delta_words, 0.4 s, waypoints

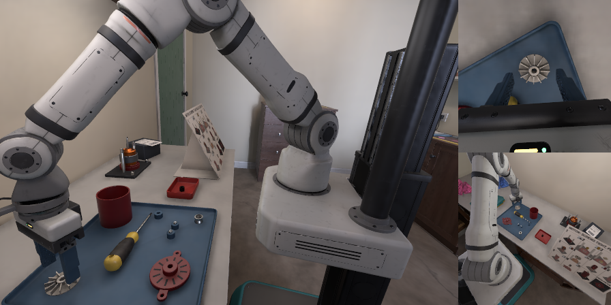R -294 342 308, 0 100 0, -90 0 43, 65. Base. Camera 1164, 2 31 95, 100 -6 0

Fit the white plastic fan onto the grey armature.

R right 1 down 27 near 3
